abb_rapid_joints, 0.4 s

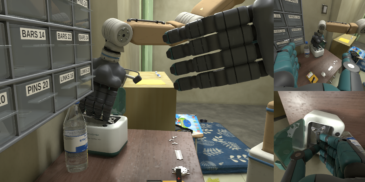R joints 46 17 45 0 -81 -47, 691 -385 142, 16 -28 -95, 67 73 -10, 0, tips 0 -10 179, 43 12 183, 14 12 183, -14 11 183, -43 11 183. L joints 41 13 60 89 -84 16, 639 13 342, 6 -97 -24, -99 -9 10, 156, tips 0 97 180, 43 -93 183, 14 -93 183, -14 -93 183, -43 -93 183. Torso joints 648. Camera 1038 292 361, -60 -77 -20, -79 61 0
T_ROB_R: MoveAbsJ [46.2,16.8,44.9,0.3,-81.4,-46.7], vmax, fine, tool0;
T_ROB_R: g_MoveTo 0.0;
T_ROB_R: Set_thumb [0.0,-10.1,179.3];
T_ROB_R: Set_index [42.7,11.5,183.4];
T_ROB_R: Set_middle [14.2,11.6,183.5];
T_ROB_R: Set_ring [-14.2,11.5,183.4];
T_ROB_R: Set_little [-42.7,11.5,183.4];
T_ROB_L: MoveAbsJ [40.5,13.3,59.5,89.1,-83.8,16.4], vmax, fine, tool0;
T_ROB_L: g_MoveTo 156.4;
T_ROB_L: Set_thumb [0.0,96.6,180.2];
T_ROB_L: Set_index [42.7,-93.4,183.4];
T_ROB_L: Set_middle [14.2,-93.4,183.4];
T_ROB_L: Set_ring [-14.2,-93.4,183.4];
T_ROB_L: Set_little [-42.7,-93.4,183.4];
Set_torso [647.9];

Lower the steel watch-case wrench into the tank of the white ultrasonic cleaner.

T_ROB_R: MoveAbsJ [45.9,16.7,43.9,0.2,-80.0,-46.6], vmax, fine, tool0;
T_ROB_R: Set_thumb [0.0,11.8,167.3];
T_ROB_R: Set_index [42.7,1.5,179.4];
T_ROB_R: Set_middle [14.2,1.6,179.5];
T_ROB_R: Set_ring [-14.2,1.5,179.4];
T_ROB_R: Set_little [-42.7,1.5,179.4];
